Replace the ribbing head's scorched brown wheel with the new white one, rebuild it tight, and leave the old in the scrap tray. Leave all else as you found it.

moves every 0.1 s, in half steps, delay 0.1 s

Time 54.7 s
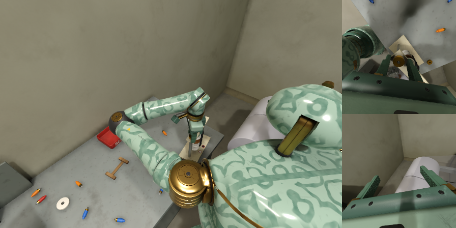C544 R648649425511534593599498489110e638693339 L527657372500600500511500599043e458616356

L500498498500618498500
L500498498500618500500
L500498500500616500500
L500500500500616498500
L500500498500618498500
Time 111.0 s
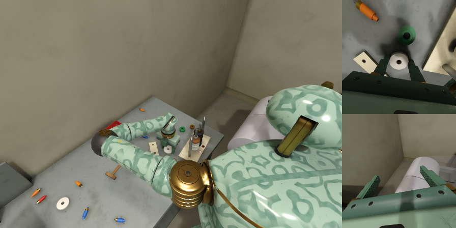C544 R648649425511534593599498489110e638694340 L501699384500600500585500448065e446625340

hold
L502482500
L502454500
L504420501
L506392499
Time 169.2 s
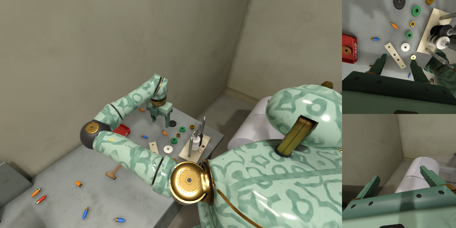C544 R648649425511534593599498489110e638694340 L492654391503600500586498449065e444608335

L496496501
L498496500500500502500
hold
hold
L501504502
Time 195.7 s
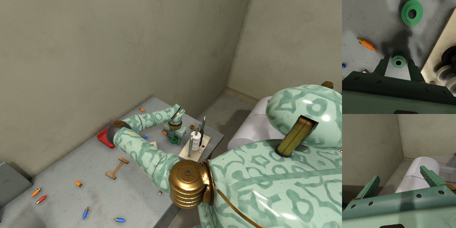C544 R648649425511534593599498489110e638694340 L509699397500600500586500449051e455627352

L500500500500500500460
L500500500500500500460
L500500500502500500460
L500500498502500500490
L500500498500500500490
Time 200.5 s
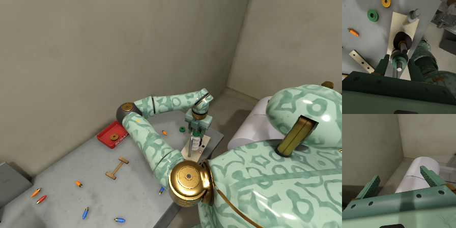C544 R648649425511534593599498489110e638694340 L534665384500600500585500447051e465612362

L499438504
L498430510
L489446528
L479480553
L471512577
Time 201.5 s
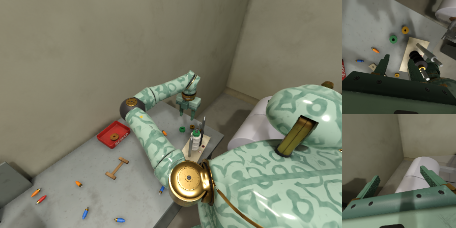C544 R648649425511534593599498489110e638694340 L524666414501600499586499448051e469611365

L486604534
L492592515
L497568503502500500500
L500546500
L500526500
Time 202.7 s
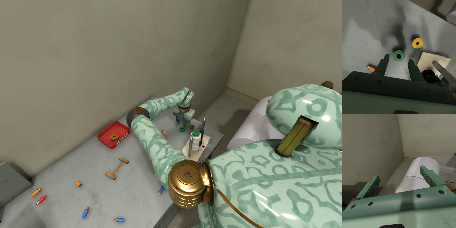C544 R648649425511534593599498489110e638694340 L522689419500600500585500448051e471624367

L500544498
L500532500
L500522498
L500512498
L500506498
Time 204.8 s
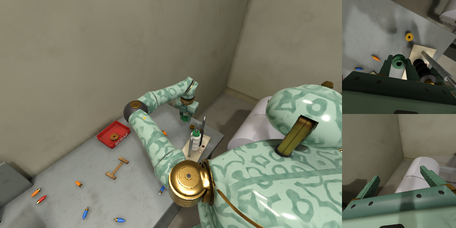C544 R648649425511534593599498489110e638694340 L526667413500600501585500448035e470609366

L552414428
L553426426
L547448433
L538474445
L524504467
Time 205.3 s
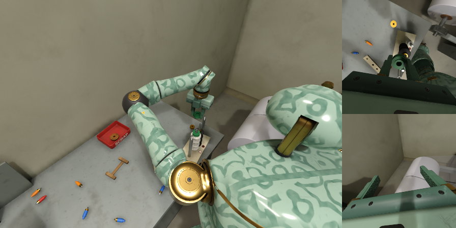C544 R648649425511534593599498489110e638694340 L538648396499600501585501448035e473600365

L512522482
L504524493
L501516496
hold
L500502500
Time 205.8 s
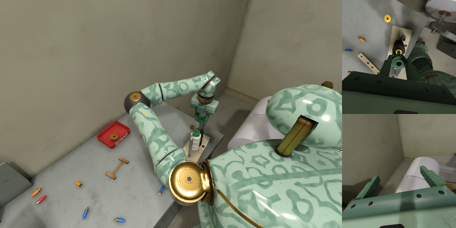C544 R648649425511534593599498489110e638694340 L540653392499600500585500448035e473603366

hold
hold
hold
L498512500500500498500
L498524500
L498534500
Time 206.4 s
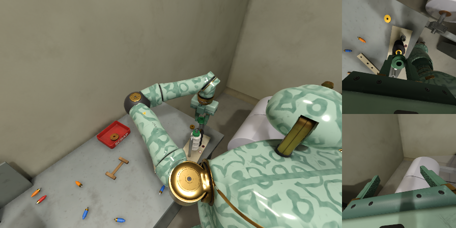C544 R648649425511534593599498489110e638694340 L540655392500600500585500448035e472605366

L500538500
L499546498
L499560498
L500544502
L500528502
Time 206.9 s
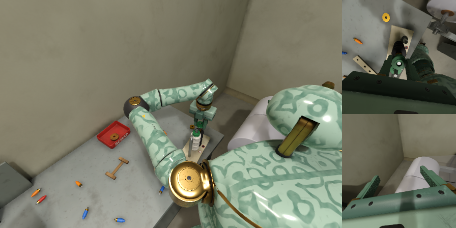C544 R648649424511534593599498489110e638694340 L540664392500600499585499448035e471611367

L500510502
L501504502502500500500
hold
hold
L500498502500500500516
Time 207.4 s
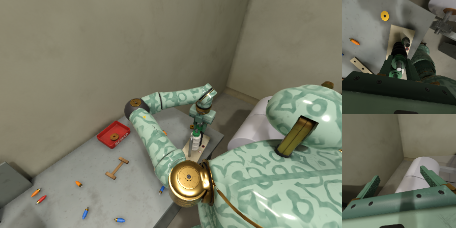C544 R648649424511534593599498489110e638694340 L540666392500600500585500448035e471611367

hold
hold
hold
L500494498
L500470500
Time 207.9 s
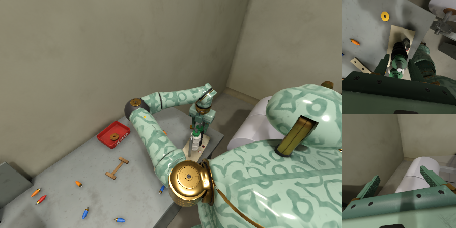C544 R648649425511534593599498489110e638694340 L540666393500600500585500448051e471611367

L500444500
L497428497500498500500
L487428493500494500500
L459454484500484500500
L430486475500472500500
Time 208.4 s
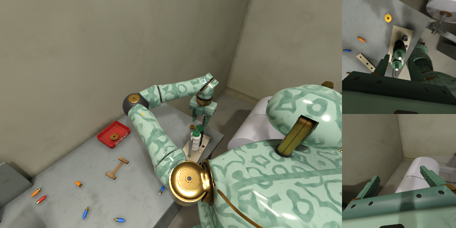C544 R648649425511534593599498489110e638694340 L537651392500600501587500451051e468603363

L407516467500462500500
L398538463500458500500
L396556463500458502500
L400566464498458501500
L402570464498460501500
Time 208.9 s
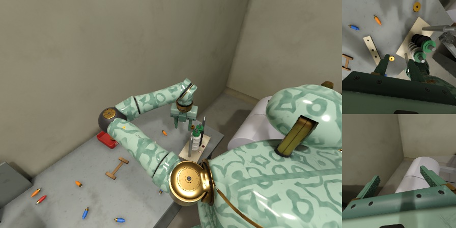C544 R648649425511534593599498489110e638694340 L515658384501600501598500480051e452609348

L404570464500462502500
L404570464500462502500
L409570466500462502500
L432572473500472502500
L459568484501484502500
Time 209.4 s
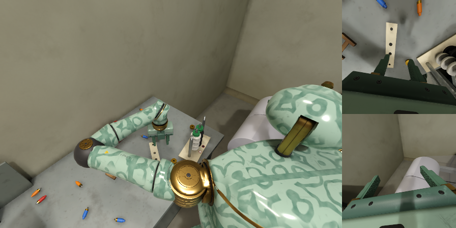C544 R648649425511534593599498489110e638694340 L488678375500600500598500519051e438620321

L481554493
L495534497500498500500
L500516498
hold
hold
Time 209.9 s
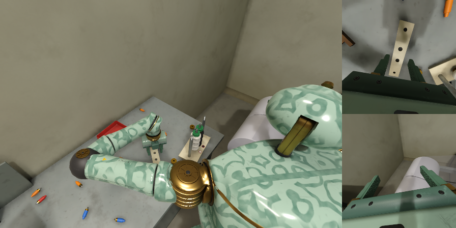C544 R648649425511534593599498489110e638694340 L484689373500600500597500524051e437623319

L500498500
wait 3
L500520500
L500540502
L500542500
L500532498
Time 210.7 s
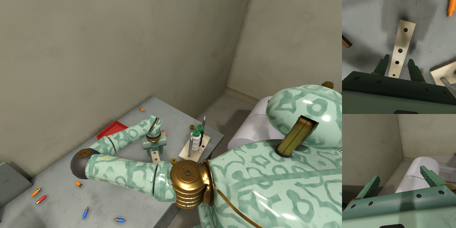C544 R648649425511534593599498489110e638694340 L484693374500600500597500524051e438624320

L500520498
L500512500
hold
hold
L500498500500500502460
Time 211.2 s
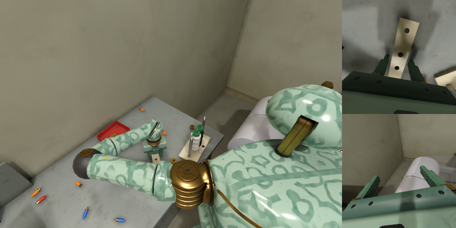C544 R648649425511534593599498489110e638694340 L484699374500600500597500524051e438626320

L500500500500500502460
L500500500500500500463
hold
hold
hold
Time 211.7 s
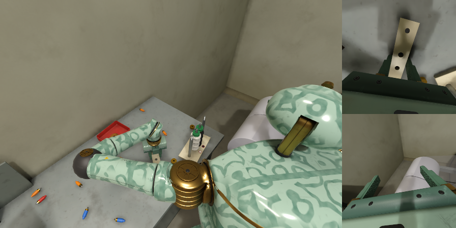C544 R648649425511534593599498489110e638694340 L484698374500600500597500524038e438626321

L502472500
L504440501
L515406506500506500500
L530386511500514500500e502464519
L550384522500524500500e512458546
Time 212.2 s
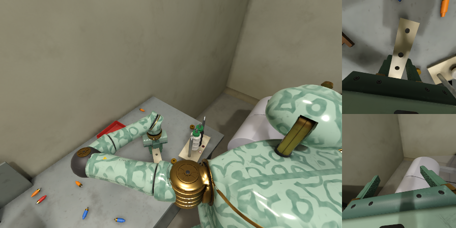C544 R648649424511534593599498489110e638694340 L487682375500600500598500519038e438621322

L567392530500532500500
L580404534500540500500
L588414536500544498500
L595424539500546498500
L599434542502548499500
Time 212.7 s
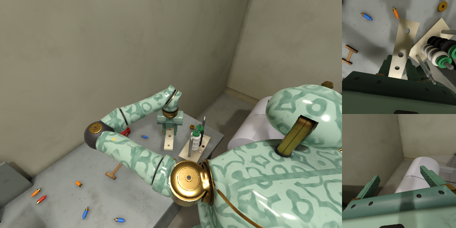C544 R648649425511534593599498489110e638694340 L508658384500600499599500483038e448610343

L597448540502546499500
L586466535500542498500
L566480526500532500500
L543490519502522500500
L524494510502514499500
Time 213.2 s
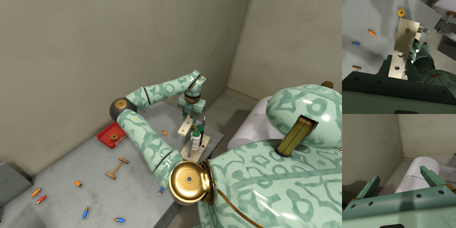C544 R648649425511534593599498489110e638694340 L528650392499600500587501451038e463603359

L515496506500508498500
hold
hold
hold
hold
hold
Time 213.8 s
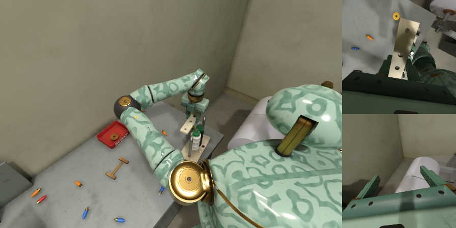C544 R648649425511534593599498489110e638694340 L530650393500600500585500448038e465603361

L520498486
L537500474
L540506472502502500500
L527514480
L513520489
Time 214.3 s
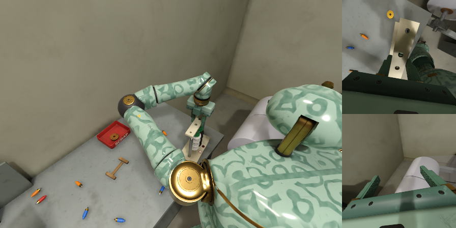C544 R648649425511534593599498489110e638694340 L537653388500600501585501447038e468604364

L505522495
L500524498
L500524498
L499520498
L500514498
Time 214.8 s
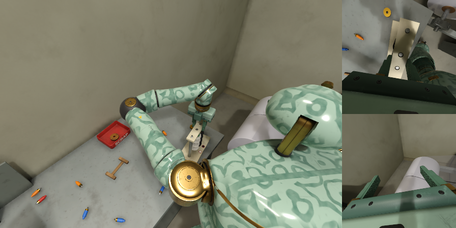C544 R648649425511534593599498489110e638694340 L537660388500600501585500447038e468609364

hold
hold
L500500498500500500500
hold
L499502498500500500515
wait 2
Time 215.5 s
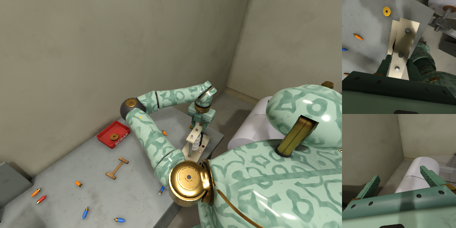C544 R648649425511534593599498489110e638694340 L537661388500600501585501447053e468609364

hold
L500494500
L500472500
L497446497500500500491
L485430484
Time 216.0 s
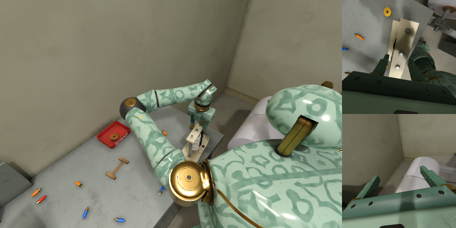C544 R648649425511534593599498489110e638694340 L537657388500600501585500447053e468608364

L466434471
L440462451
L419496435
L412528431
L415552432498498500500
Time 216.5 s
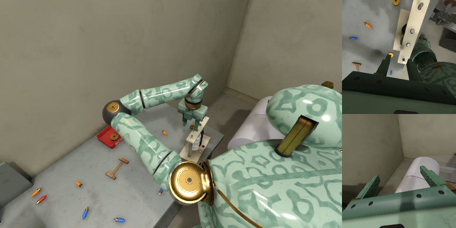C544 R648649425511534593599498489110e638694340 L520649375500600501585501447044e453604349

L431578444
L447598456
L468610472
L485612486500500502500
L495602495
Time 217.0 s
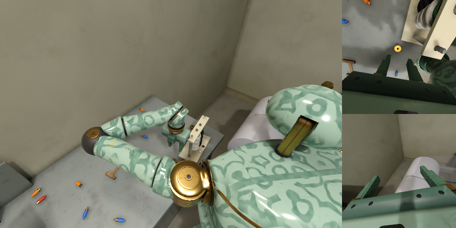C544 R648649424511534593599498489110e638694340 L509675366500600500586500448044e443618335

L499582498e501528502
L499556498
L500534498
L500516498
hold
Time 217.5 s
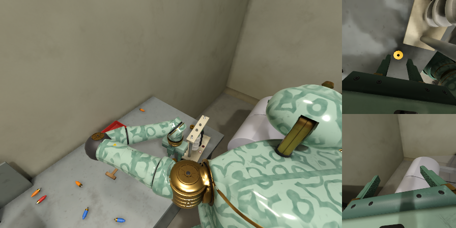C544 R648649425511534593599498489110e638693339 L508689365500600500586500448044e443623335

hold
L500498500
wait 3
L498520500500508500500
L498540501500514502500
L498542501500510502500
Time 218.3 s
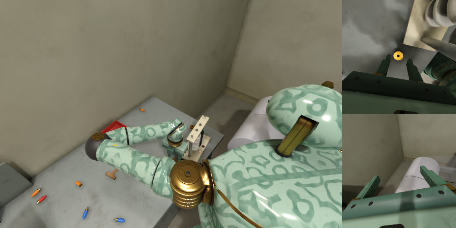C544 R648649425511534593599498489110e638693339 L508692366500600500584500445044e443625336

L500530500500504500500
L500520498
L500512500
L500506500
hold
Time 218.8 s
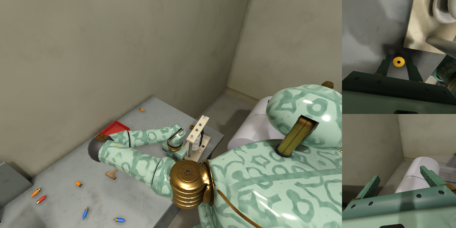C544 R648649425511534593599498489110e638693339 L508698366500600500582500443044e444627336

hold
L500498498500500500460
L500498500500500500460
L500498500500500500462
hold
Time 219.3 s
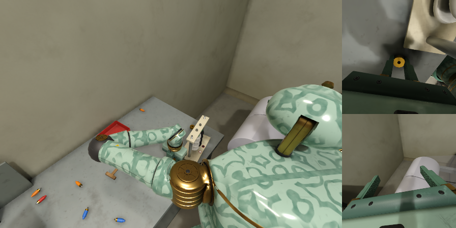C544 R648649425511534593599498489110e638693339 L508698366500600500582500443027e444627336

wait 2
L500472500
L500442500
L500410500
L502390500500500500500
L504380501500498500500
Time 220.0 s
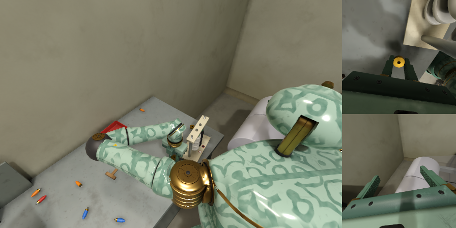C544 R648649425511534593599498489110e638693339 L508684366500600501582500443027e443620334

L508380502498494500500
L526384504498478500500
L546394507498460500500e533446549
L565422512500444502500e545454568
L573450513500436502500
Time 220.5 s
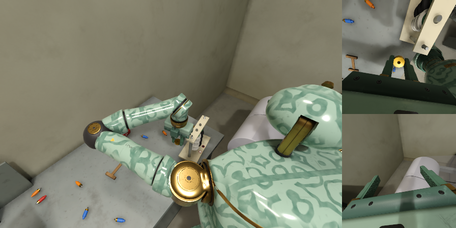C544 R648649425511534593599498489110e638694340 L514655367500600500592500461027e449607343

L563474511500444500500
L544488506500462498500
L526496504500476498500
L516498502500486500500
L508498500500494500500
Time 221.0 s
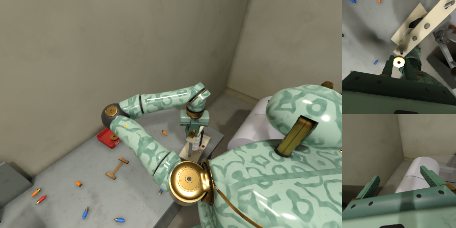C544 R648649425511534593599498489110e638694340 L527650369500600500600500498027e457605354

hold
hold
hold
L500500500
hold
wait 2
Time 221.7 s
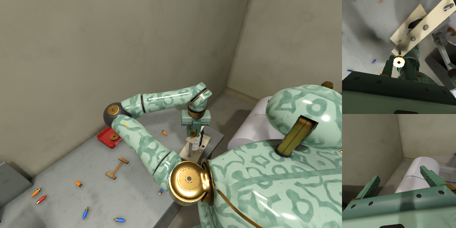C544 R648649425511534593599498489110e638694340 L527650369500600500600500500027e457606354

L500502508
L498504516
L498508516
L500508510500496500500
L501508504500474500500
L500506500500448500500
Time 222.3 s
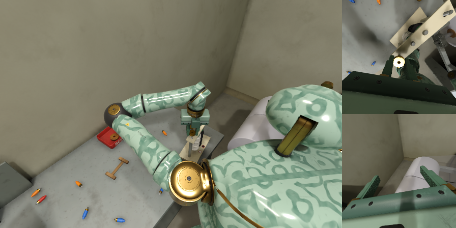C544 R648649425511534593599498489110e638694340 L527652373500600500600500503027e458607355

L500506498500426500500
L500506498502412500500
L500508498500406502500
L499508498500404502500
L500512500500402500500
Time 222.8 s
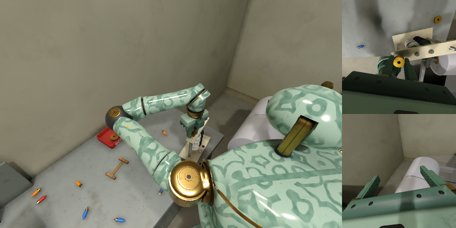C544 R648649424511534593599498489110e638694340 L527654372500600500572500569027e458612356

L500510500500402500500
L500508500500404502500
L500508500500406502500
L500506500500414502500
L500504500502426500500
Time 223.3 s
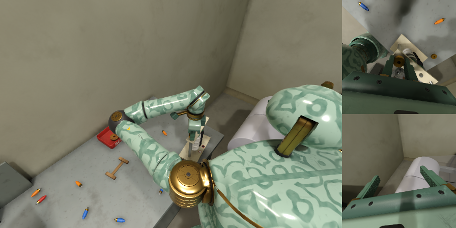C544 R648649425511534593599498489110e638694340 L527656372500600500500500600027e458618357

L500500500502454500500
hold
hold
hold
L500500500500520500500
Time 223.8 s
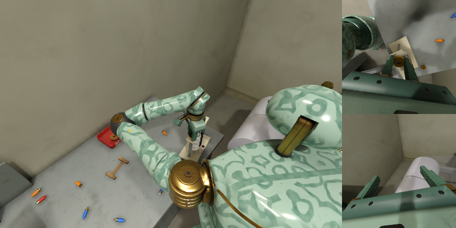C544 R648649425511534593599498489110e638694340 L527656372500600500467500594028e459620357

L500500500500548500500
L500500500500578500500
L500500500500600500500
L500500500498612500500
L500500500498612500500
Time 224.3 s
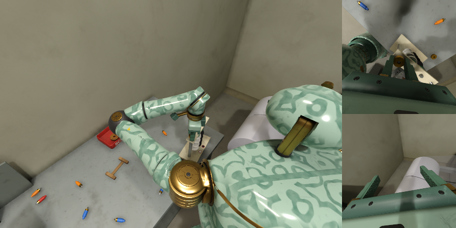C544 R648649425511534593599498489110e638694340 L527656372500600500528500596028e458615356

L500500500499612498500
L500500500500612498500
L500500500500612500500
L500500502500612500500
L500500502500612498500
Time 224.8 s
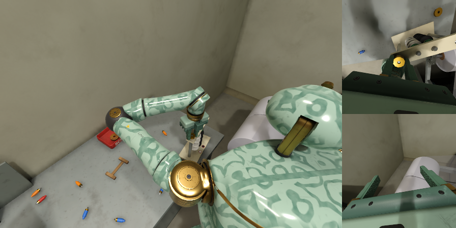C544 R648649425511534593599498489110e638694340 L527657372500600500597500525028e457610355

L500500502500612498500
L500500500500612498500
L502500500500612498500
L502500500500612498500
L502500500499612498500
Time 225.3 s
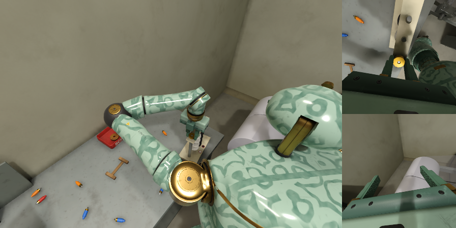C544 R648649425511534593599498489110e638694340 L527657372499600500571501430028e458605354

L500500500499612498500
L500500500499614498500
L500500500499612498500
L500500500499612498500
L500500500498612500500
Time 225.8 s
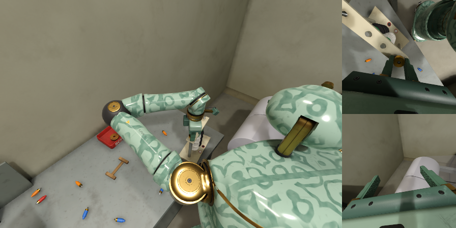C544 R648649424511534593599498489110e638694340 L527657372500600501487500401028e457602353

L500500500498612500500
L500500500498612500500
L500500500500612500500
L500500500500614500500
L500500500500608500500
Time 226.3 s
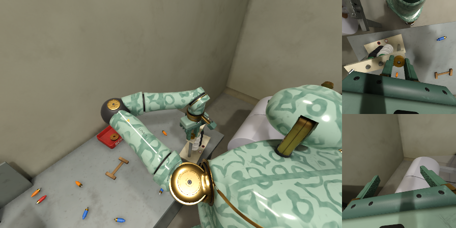C544 R648649425511534593599498489110e638694340 L527657372500600500408500460028e458599352

L500500500500588500500e503486497
L500500500500560500515
L500500500500532500500
hold
hold
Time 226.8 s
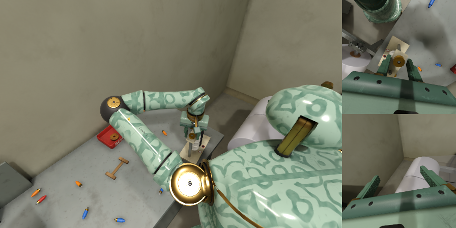C544 R648649425511534593599498489110e638694340 L527657372500600500404500528043e458596351

L500498500500490500500
L500498500500450500500
L500498500500408500500
L500498500500388500500
L500498500500382500500
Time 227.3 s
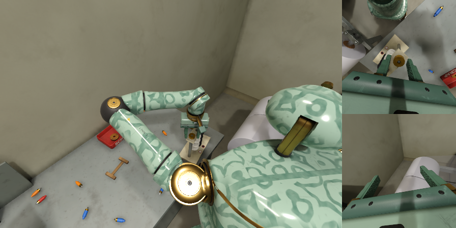C544 R648649425511534593599498489110e638694340 L527657372500600500401500484043e458598352

L500500498500382500500
L500500498500382500500
L500500498500384500500
L500498500500382502500e498504501
L500500498500382502500
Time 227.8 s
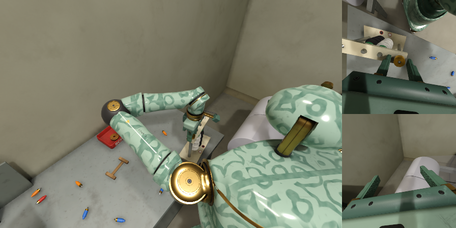C544 R648649425511534593599498489110e638694340 L527657372500600500458500409043e457601353

L500500498500382502500
L500500498500382500500
L500498500502384500500
L500500500501384502500
L500500498500382502500
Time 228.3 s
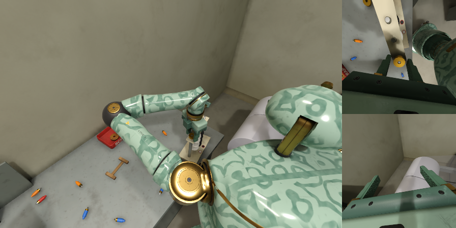C544 R648649425511534593599498489110e638694340 L527656372500600500568500427043e457605354

L500500498500384500500
L500500500500384500500
L500498500500382502500
L500500498500382502500
L500500498500384502500
